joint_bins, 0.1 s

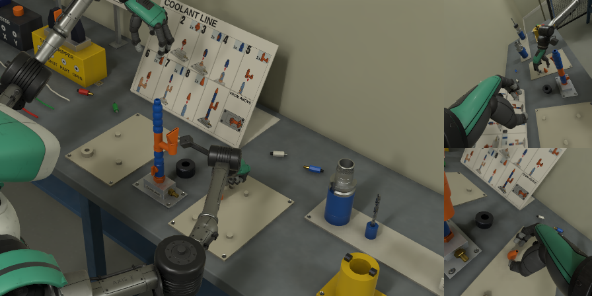R joints 97 10 -84 60 -96 54 -162, 649 94 44, -12 17 -98, 82 58 0, 38, tips 15 20 124, 24 74 125, 6 74 125, -10 40 66, -22 39 59. L joints 109 42 -39 47 83 -108 -42, 599 365 304, -1 -2 -100, -62 78 -1, 43, tips 15 -18 125, 24 -76 126, 6 -75 125, -10 -40 66, -22 -39 60. Torso joints 180. Camera -70 -1083 1249, 41 67 -62, 86 -50 3

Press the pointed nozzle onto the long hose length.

127 127 128 126 128 127 127 103 128 128 128 128 128 128 128 128 128 128 128 128 128 128 128 126 128 128 121 127 129 118 113 128 128 128 128 128 128 128 128 128 128 128 128 128 128 128 128
